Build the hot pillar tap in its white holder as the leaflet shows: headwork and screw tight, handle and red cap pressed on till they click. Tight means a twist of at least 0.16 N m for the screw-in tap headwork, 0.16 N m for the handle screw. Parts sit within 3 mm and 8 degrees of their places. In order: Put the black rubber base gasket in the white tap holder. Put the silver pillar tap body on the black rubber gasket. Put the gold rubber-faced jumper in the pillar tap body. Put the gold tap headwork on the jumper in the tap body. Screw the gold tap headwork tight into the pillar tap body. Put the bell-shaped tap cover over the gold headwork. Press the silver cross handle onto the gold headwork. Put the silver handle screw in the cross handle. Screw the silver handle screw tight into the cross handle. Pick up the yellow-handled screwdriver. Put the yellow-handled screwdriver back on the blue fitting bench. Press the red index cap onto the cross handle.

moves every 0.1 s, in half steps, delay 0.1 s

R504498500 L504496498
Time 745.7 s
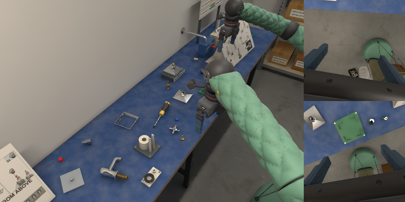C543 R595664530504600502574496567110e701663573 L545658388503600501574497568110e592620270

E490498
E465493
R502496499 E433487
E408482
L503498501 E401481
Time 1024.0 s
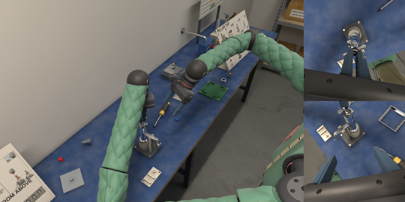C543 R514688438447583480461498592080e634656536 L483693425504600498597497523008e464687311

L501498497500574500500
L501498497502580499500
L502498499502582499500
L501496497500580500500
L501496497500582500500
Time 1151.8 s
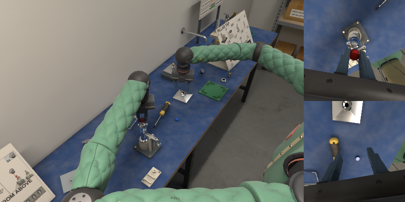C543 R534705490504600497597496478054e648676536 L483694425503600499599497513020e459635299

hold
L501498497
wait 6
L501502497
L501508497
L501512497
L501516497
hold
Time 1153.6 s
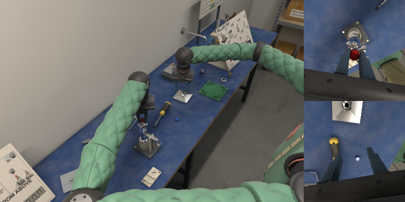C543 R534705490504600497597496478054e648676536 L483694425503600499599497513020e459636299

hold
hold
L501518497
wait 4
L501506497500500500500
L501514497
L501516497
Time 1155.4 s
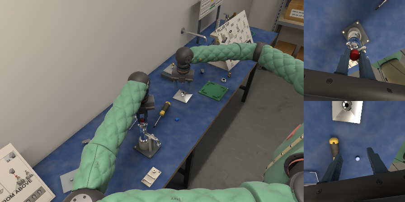C543 R534705490504600497597496478054e648676536 L483694425503600499599497513020e459636300

hold
L503510496
hold
hold
hold
hold
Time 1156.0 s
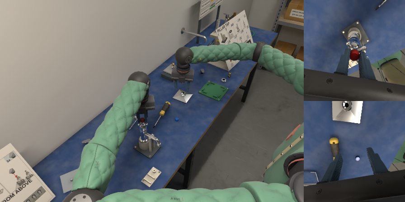C543 R534705490504600497597496478054e648676536 L483694425503600499599497513020e459636300

hold
L502506499
L502504499
L502502499
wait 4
L502500499
hold
hold
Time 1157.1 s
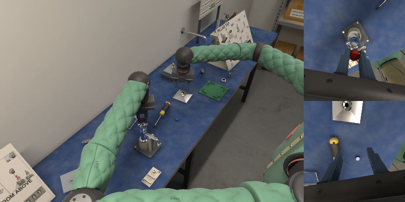C543 R534705490504600497597496478054e648676536 L483694426503600498599497513020e459636300

hold
L501498497
hold
L504496498
hold
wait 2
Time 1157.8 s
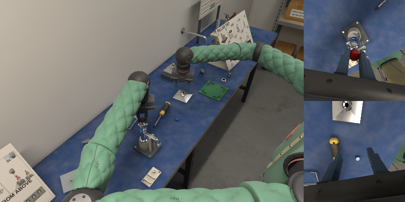C543 R534705490504600497597496478054e648676536 L483694426503600499599497513020e459636300

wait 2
L501498497500500500514
L501498497500500500506
hold
L502498499
L502496499
L501494497
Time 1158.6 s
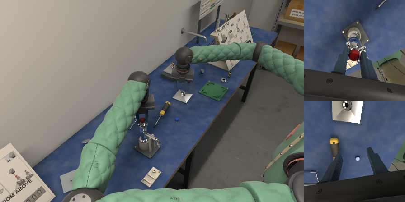C543 R534705490504600497597496478054e648676536 L483694425503600498599497513026e459636300

L501492497
hold
hold
L501498497500500500474
hold
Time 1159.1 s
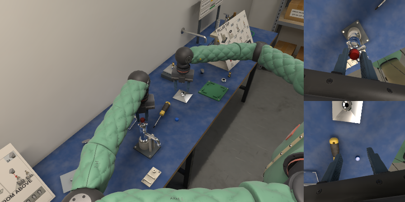C543 R534705490504600497597496478054e648676536 L483693425503600498599497513026e459635299

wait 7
L501494497
L501492497
L502490499
L502488499
L501484497
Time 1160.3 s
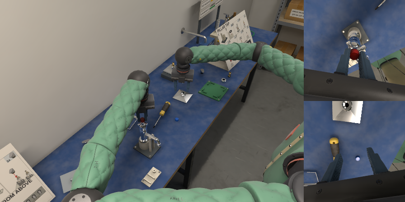C543 R533705490504600497597496478054e648676536 L483693425503600498599497513020e459635299

L501484497
L501490497
L501494497
hold
hold
hold
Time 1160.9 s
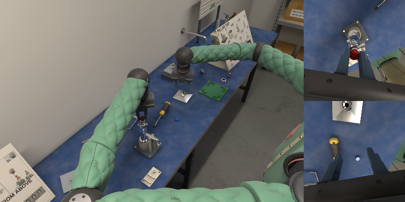C543 R534705490504600497597496478054e648676536 L483691425503600498599497513020e459634299

hold
L502500499
L503502501
L503504501
L502502499
L501502497
hold
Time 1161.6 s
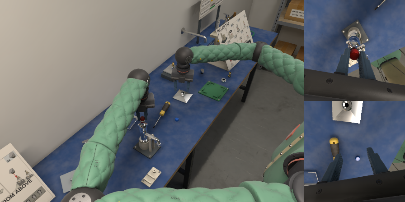C543 R534705490504600497597496478054e648676536 L483692426503600498599497513020e459635300

L503502496
hold
L501500497
L501500497
hold
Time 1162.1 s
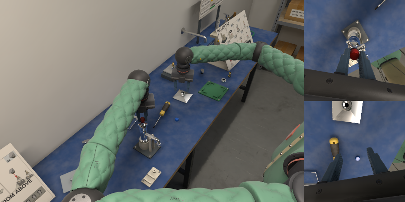C543 R534705490504600497597496478054e648676536 L483693425503600498599497513020e459635299

L501500497
L502500499
L502500499
hold
hold
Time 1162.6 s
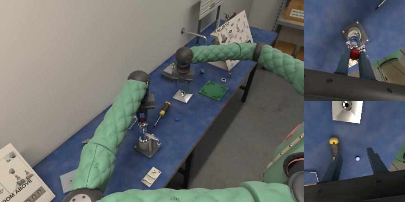C543 R534705490504600497597496478054e648676536 L483693425503600498599497513020e459636299

L502500499
L502506499
L501510497
L501516497
L501516497
L502518499
L502520499
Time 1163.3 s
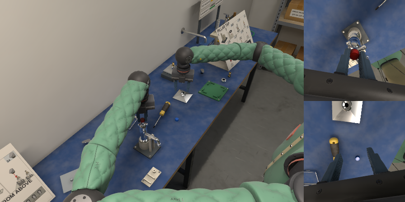C543 R534705490503600497597496478054e648676536 L483694425503600499599497513020e459636299

hold
L501522497
hold
L501520497
hold
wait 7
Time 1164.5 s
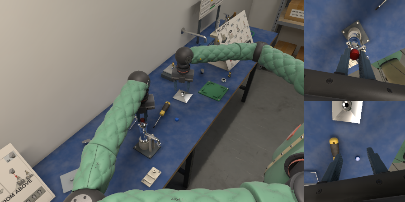C543 R534705490504600497597496478054e648676536 L483694425503600499599497513020e459636300

hold
L501506497
L503512496
hold
hold
L501510497
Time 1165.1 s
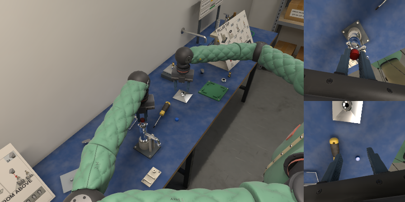C543 R534705490504600497597496478054e648676536 L483694425503600498599497513020e459637300

L502508499
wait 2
L503506496
hold
L502504499
hold
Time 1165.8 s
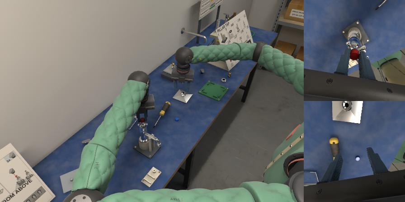C543 R534705490504600497597496478054e648676536 L483694425503600498599497513020e459637300

hold
L504504498
hold
hold
hold
hold
hold
hold
L503502496
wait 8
L502500499
hold
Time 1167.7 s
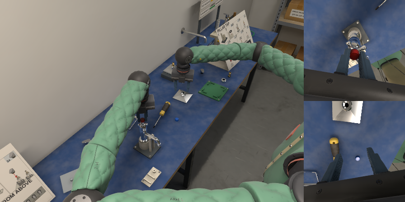C543 R534705490504600497597496478054e648676536 L483694425503600499599497513020e459636299

hold
hold
hold
hold
hold
hold
L504500498
L504498498
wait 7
L501498497
hold
hold
